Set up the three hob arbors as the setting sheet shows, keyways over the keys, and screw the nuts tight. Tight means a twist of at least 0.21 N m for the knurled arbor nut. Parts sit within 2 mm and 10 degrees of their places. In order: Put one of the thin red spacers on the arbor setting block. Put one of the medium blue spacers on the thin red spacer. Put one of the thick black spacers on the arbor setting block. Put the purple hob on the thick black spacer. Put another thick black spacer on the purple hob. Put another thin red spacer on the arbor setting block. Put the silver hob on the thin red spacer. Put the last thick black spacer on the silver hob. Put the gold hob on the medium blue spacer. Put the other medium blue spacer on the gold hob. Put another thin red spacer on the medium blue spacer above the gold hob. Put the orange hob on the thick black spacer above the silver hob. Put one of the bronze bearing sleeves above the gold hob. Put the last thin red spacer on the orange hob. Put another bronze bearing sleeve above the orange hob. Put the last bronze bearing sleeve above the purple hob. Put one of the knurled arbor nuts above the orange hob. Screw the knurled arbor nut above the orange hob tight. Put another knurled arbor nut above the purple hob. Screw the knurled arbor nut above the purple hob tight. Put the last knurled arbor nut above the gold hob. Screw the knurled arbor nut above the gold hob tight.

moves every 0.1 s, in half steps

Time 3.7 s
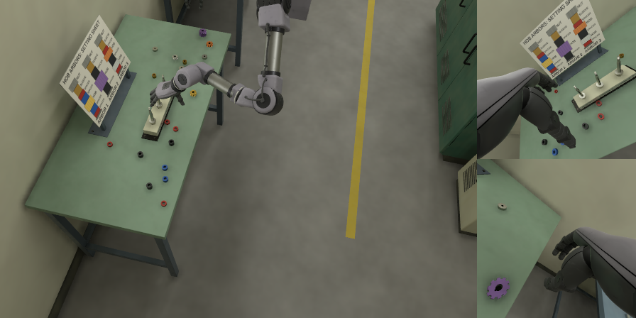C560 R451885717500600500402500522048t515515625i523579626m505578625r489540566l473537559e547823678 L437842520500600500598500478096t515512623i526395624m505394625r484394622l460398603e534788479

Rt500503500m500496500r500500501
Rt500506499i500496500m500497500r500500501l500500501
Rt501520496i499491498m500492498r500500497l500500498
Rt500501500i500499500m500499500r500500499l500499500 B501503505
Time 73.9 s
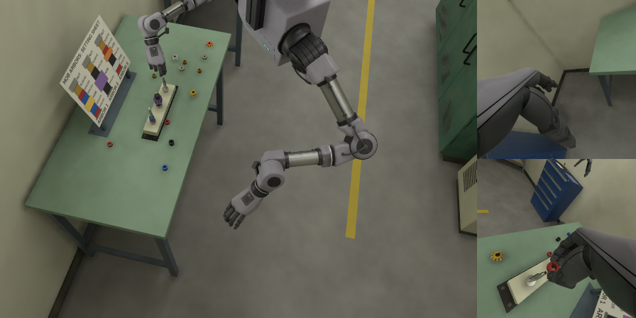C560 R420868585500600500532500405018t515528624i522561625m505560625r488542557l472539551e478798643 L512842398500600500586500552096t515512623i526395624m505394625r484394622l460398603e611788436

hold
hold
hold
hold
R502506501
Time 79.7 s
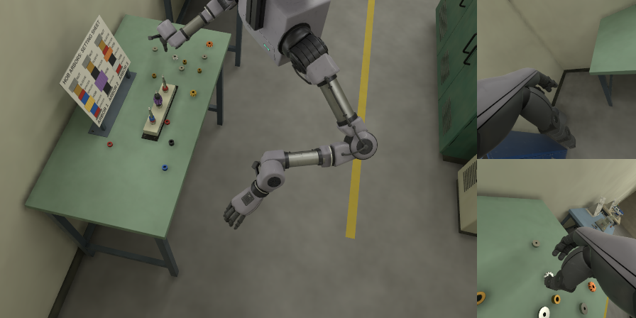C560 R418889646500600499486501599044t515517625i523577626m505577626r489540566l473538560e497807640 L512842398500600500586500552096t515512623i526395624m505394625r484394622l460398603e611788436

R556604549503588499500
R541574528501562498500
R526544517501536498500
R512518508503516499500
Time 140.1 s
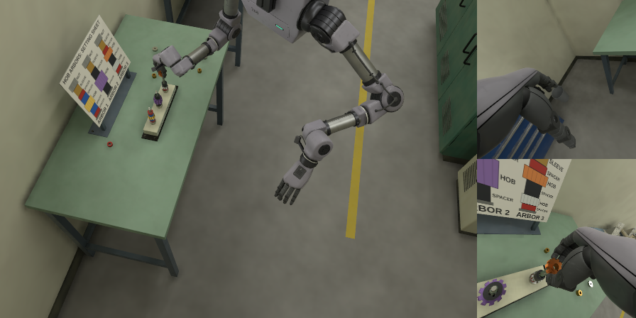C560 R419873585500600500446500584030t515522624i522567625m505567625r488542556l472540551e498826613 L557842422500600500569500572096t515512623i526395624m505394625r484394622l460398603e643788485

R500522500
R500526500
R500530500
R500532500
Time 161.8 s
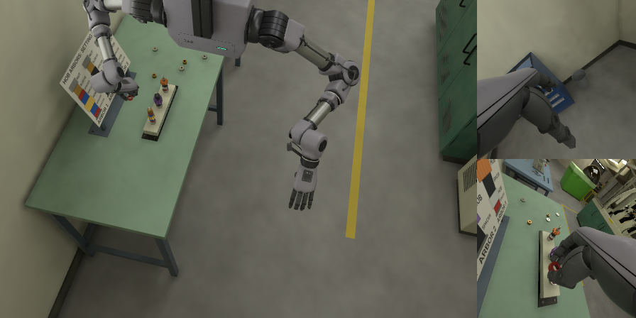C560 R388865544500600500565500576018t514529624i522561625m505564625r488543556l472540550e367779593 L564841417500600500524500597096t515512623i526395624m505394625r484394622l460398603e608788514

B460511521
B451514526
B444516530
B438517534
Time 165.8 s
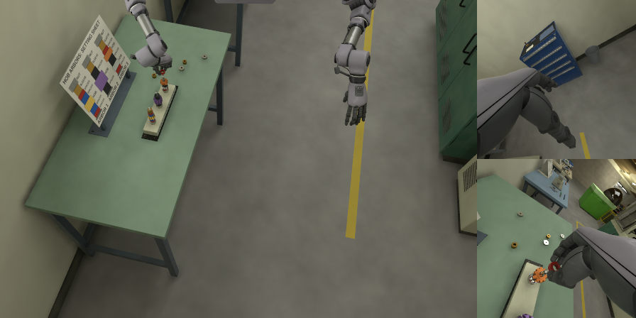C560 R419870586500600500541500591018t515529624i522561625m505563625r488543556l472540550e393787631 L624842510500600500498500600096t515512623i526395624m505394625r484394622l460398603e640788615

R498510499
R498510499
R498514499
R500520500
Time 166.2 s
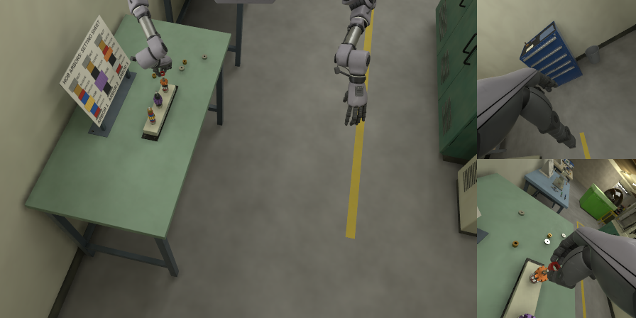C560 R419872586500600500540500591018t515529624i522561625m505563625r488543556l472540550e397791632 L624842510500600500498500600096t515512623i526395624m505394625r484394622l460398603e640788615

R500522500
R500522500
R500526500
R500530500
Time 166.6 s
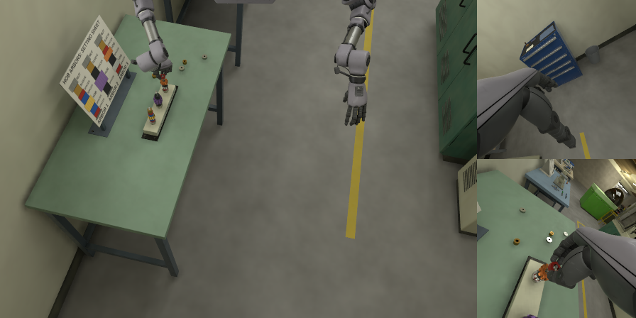C560 R419878586500600500541500591018t515529624i522561625m505563625r488543556l472540550e403797634 L624842510500600500498500600096t515512623i526395624m505394625r484394622l460398603e640788615

R502532501
R500530500
R500524500
R500516500
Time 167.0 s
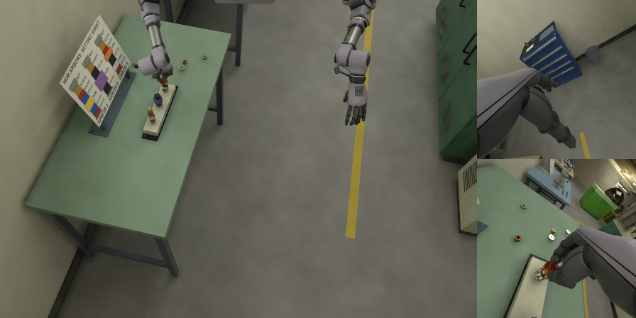C560 R419883586500600500540500591018t515529624i522561625m505563625r488543556l472540550e410802634 L624842510500600500498500600096t515512623i526395624m505394625r484394622l460398603e640788615

hold
hold
Rt501512496
Rt500510497
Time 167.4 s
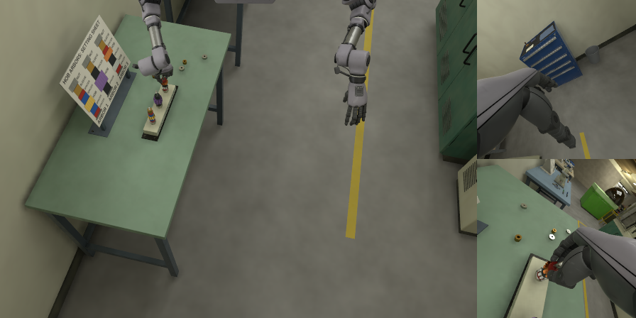C560 R419884586500600500540500591018t515529624i522561625m505564625r488543556l472540550e411803634 L624842510500600500498500600096t515512623i526395624m505394625r484394622l460398603e640788615

Rt500508498i500497499m500495498
R500500500500498500500t500503500i500499500m500498500
Rt500499500i500501500m500501500
hold
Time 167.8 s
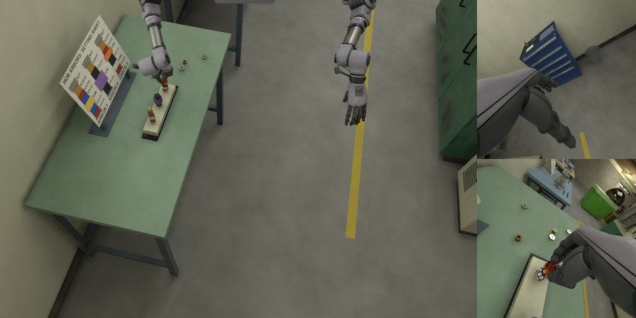C560 R419884586500600500540500592020t515528624i522562625m505565625r488543556l472540550e411803634 L624842510500600500498500600096t515512623i526395624m505394625r484394622l460398603e640788615

R501498498t500499500i500501500
R501490498t500499500i500501500m500501500
R500478500t500497500i500503500m500503500
R498452499500502500500t500494500i501509500m500507500r500499503l500499502
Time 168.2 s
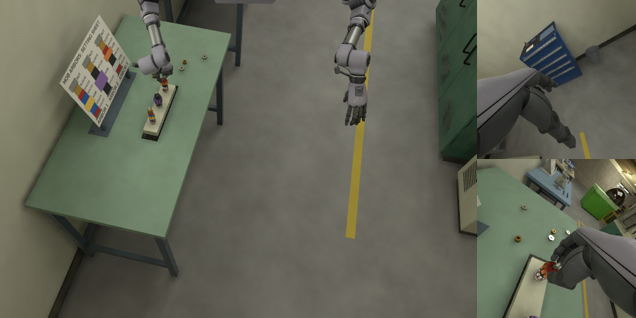C560 R419881586500600500540500592025t515526624i522564625m505567625r488543556l472540550e409802634 L624842510500600500498500600096t515512623i526395624m505394625r484394622l460398603e640788615

R496430499t500499500i500504500m500502500r500499505l500499504
R496428494500508500500t500497500i500505500m500503500r500499505l500499504
R500442485501516498500i500503500m500502500r500499506l500499505
R503464459501526498500r500499505l500499504
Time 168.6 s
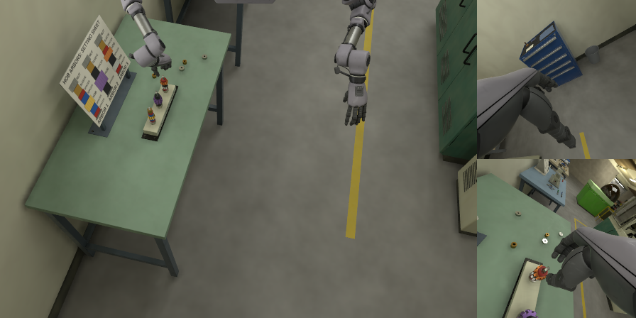C560 R419867584499600500547500588033t514523624i523571625m505571625r489541563l473539556e390784629 L624842510500600500498500600096t515512623i526395624m505394625r484394622l460398603e640788615

R502484429501536498500r500499504l500499504
R502496404501542498500l500499503
R498500390501542498500
R499502392500538500500r500500501
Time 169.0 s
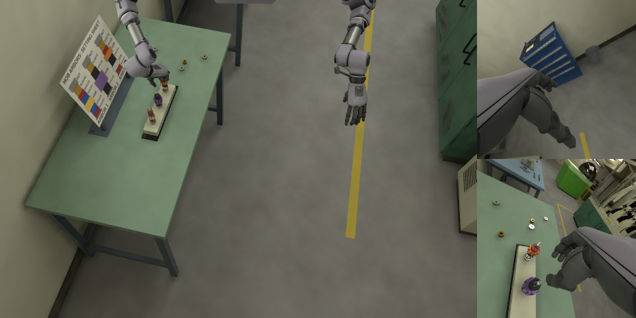C560 R418866563500600501570499571035t514522624i523572626m505572625r489540565l473538559e389788618 L624842510500600500498500600096t515512623i526395624m505394625r484394622l460398603e640788615

R501500406498534499500
R500500435498524499500
R500500462500514500500
R500500487
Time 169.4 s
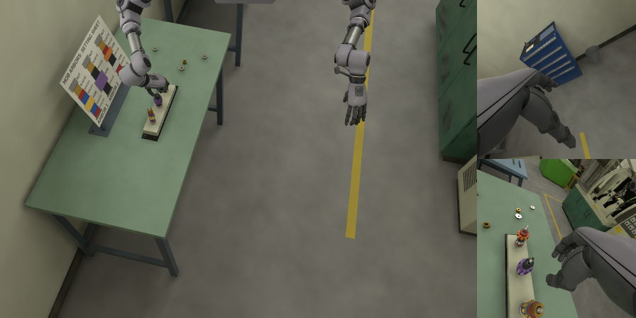C560 R419866551500600501580499560035t514522624i523572626m505572625r489540566l473538559e393796610 L624842510500600500498500600096t515512623i526395624m505394625r484394622l460398603e640788615

hold
R500500500
hold
B500500499
B496503492
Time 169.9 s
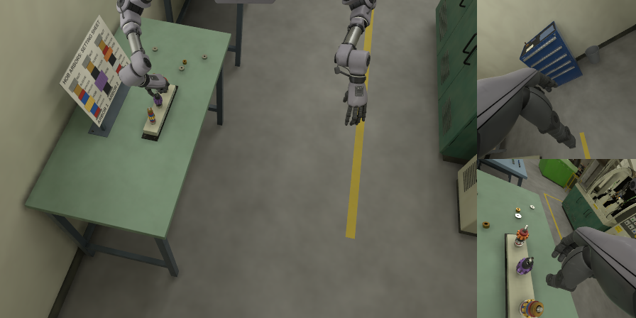C560 R419866551500600500580500560035t514522624i523572626m505572625r489540566l473538559e394797610 L624842510500600500498500600096t515512623i526395624m505394625r484394622l460398603e640788615

B488508479
R501502503500502500500 B479514464
B471519451
B464525439
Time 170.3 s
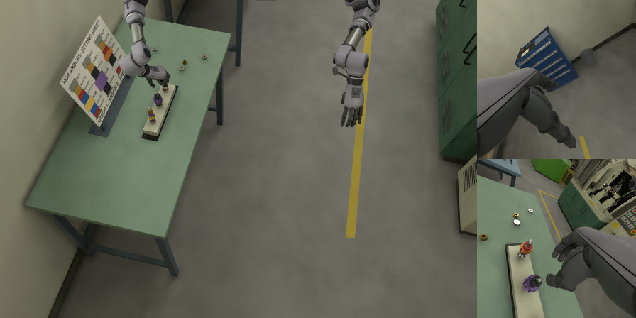C560 R418866567500600500586500551035t514522624i523572626m505572625r489540566l473538559e399796629 L619842507500600500507500600096t515512623i526395624m505394625r484394622l460398603e645788610

B460529430
B458530426
B457530425
B458530427
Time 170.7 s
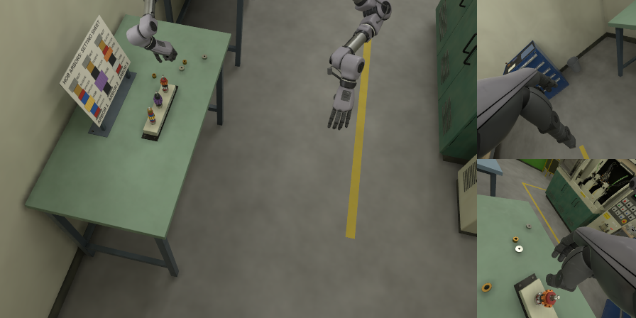C560 R424866606500600500595500532035t514522624i523572626m505572625r489540566l473538559e419796670 L608842505500600500528500596096t515512623i526395624m505394625r484394622l460398603e655788600

B461528432
B465525438
B472519450
B479514463
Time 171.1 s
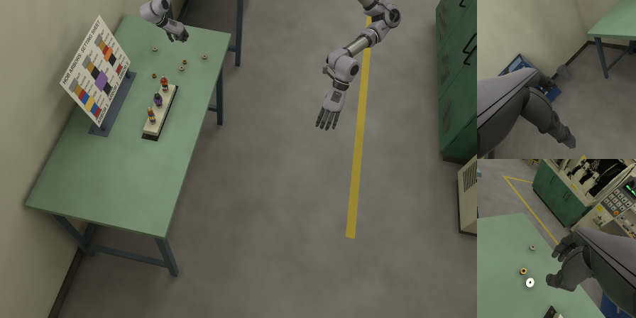C560 R436866637500600500599500515035t514522624i523572626m505572625r489540566l473538559e441796701 L599842505500600500545500589096t515512623i526395624m505394625r484394622l460398603e662788589

B488509478
hold
hold
hold
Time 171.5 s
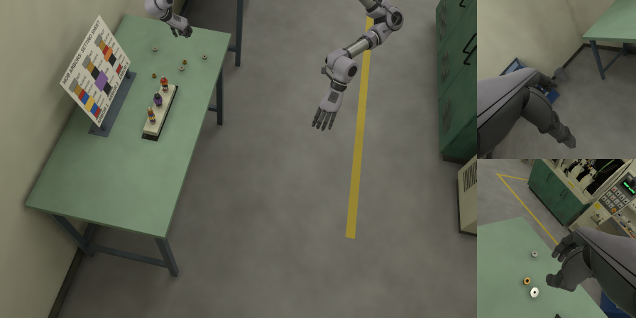C560 R439866642500600500599500511035t514522624i523572626m505572625r489540566l473538559e447796706 L596842504500600500548500588096t515512623i526395624m505394625r484394622l460398603e663788587

hold
hold
hold
R500510500500504500500
R500524500500508500500
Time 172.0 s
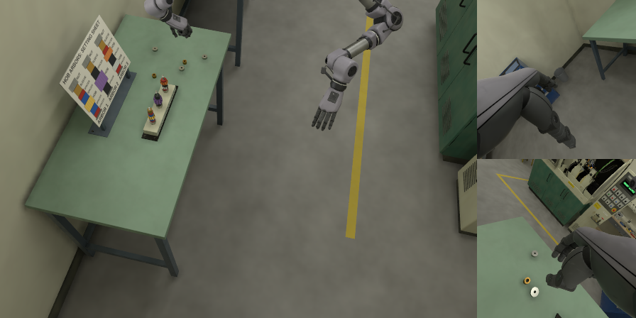C560 R439867643500600500600500510035t514522624i523572626m505572625r489540566l473538559e447797706 L596842504500600500548500588096t515512623i526395624m505394625r484394622l460398603e663788587

R502552501500518500500
R502578501500528500500
R504596501500534500500
R502606501499536502500
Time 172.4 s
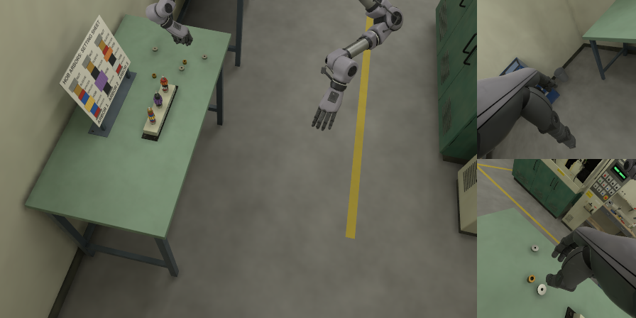C560 R439882643501600500600499492035t514522624i523572626m505572625r489540566l473538559e455805703 L596842504500600500548500588096t515512623i526395624m505394625r484394622l460398603e663788587

R502602501499536502500
R502592501499532502500
R501566503499524502500
R500536500499514502500
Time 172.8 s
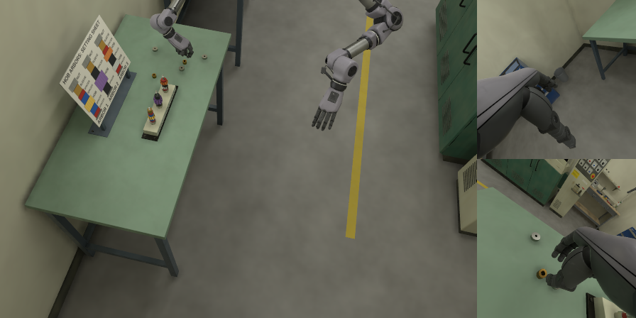C560 R440900643501600500595499470035t514522624i523572626m505572625r489540566l473538559e463812697 L596842504500600500548500588096t515512623i526395624m505394625r484394622l460398603e663788587

R499514502
hold
hold
hold
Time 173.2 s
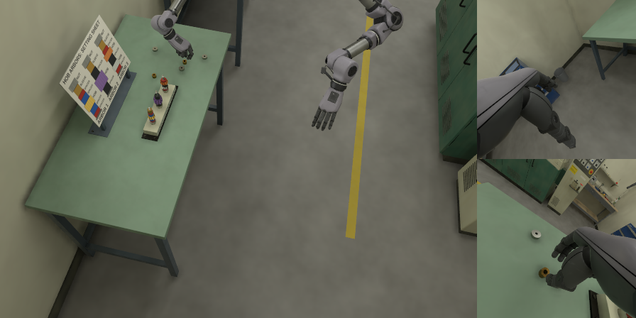C560 R440902643500600500595500468035t514522624i523572626m505572625r489540566l473538559e463813697 L596842504500600500548500588096t515512623i526395624m505394625r484394622l460398603e663788587

hold
R500508500
R500520500t501501500i500498500m500498500
R500538500t501504500i499494500m500495500
R498552499
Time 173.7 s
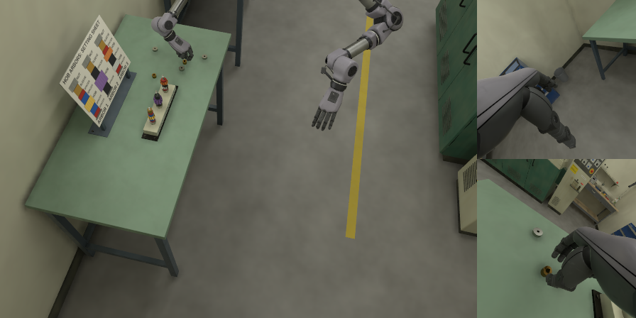C560 R440906643500600500595500468032t515523624i523570626m505570625r489540566l473538559e464814693 L596842504500600500548500588096t515512623i526395624m505394625r484394622l460398603e663788587

R500546500t500504500i499494500m500495500
R500528500t500503500i499494500m500495500
R499512502t500503500i499494500m500495500
Rt500503500i499494500m500495500
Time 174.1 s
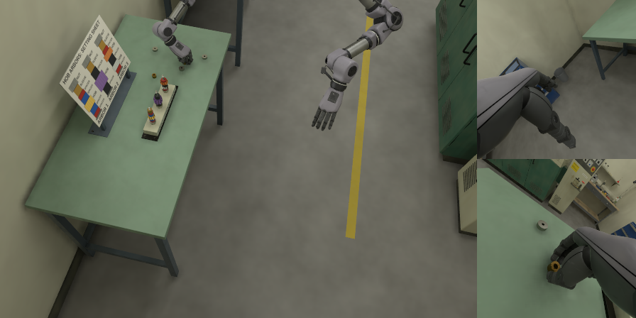C560 R440913643500600500595500468021t515527624i522562626m505564625r489540566l473538559e465817687 L596842504500600500548500588096t515512623i526395624m505394625r484394622l460398603e663788587

Rt500504500i499494500m500495500
R500500500t500504500i499494499m500495500
Rt500499500i500499499m500495500
Rt500505499i500496499m500498499
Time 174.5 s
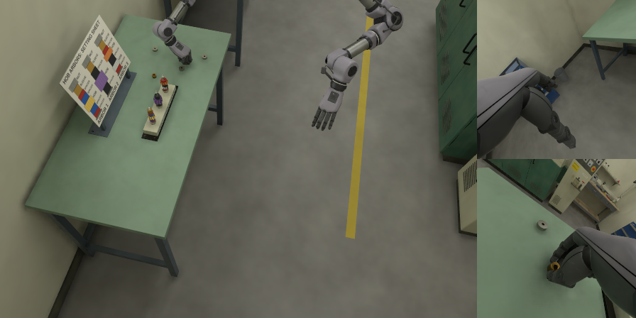C560 R440913643500600500595500468016t515528625i521559626m505559626r489540566l473538559e465817687 L596842504500600500548500588096t515512623i526395624m505394625r484394622l460398603e663788587

Rt501512497i499494498m500497498r500500497l500500498
Rt501517495i499492498m500495497
Rt501513497i499493498m500496498r500500497l500500497
R500492500t502514497i499492498m500494498r500500497
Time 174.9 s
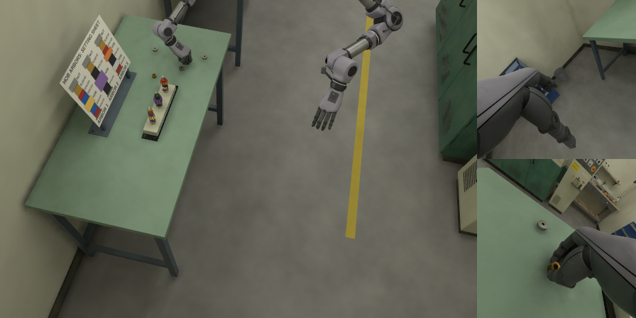C560 R440913643500600500595500468014t515530624i521558626m505560625r489540563l473538557e465817687 L596842504500600500548500588096t515512623i526395624m505394625r484394622l460398603e663788587

R499478497i499491497r500500497l500500498
R496450494t502514496m500494497l500500498
R492424485r500500497l500500498
R484406457t502515495m500493497l500500498
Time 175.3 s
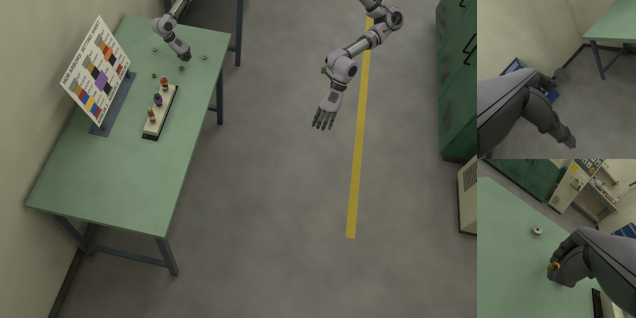C560 R439904642500600500595500468014t515529625i521558626m505559625r489540560l473538555e463814694 L596842504500600500548500588096t515512623i526395624m505394625r484394622l460398603e663788587

R475398427500502500500t502517495i499490497m500493497r500501497l500501498
R469394402t502518494i499490496l500501498
R465394392498502499500r500501498l500501498
R464400390499504497500m500492497r500501498l500501498
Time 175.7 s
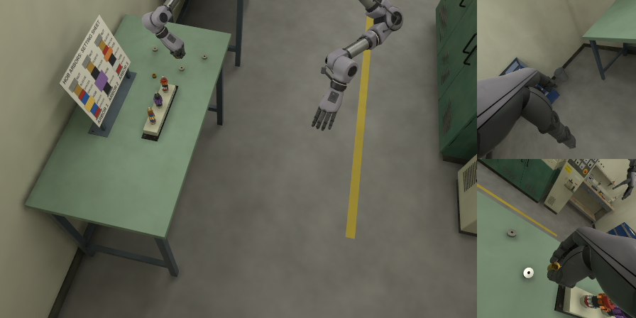C560 R433882624499600500594501467013t515530624i521558626m505559625r488541557l473539553e456812689 L596842504500600500548500588096t515512623i526395624m505394625r484394622l460398603e663788587

R462408391
R462434389500502500500
R464462390500502500500
R468486397
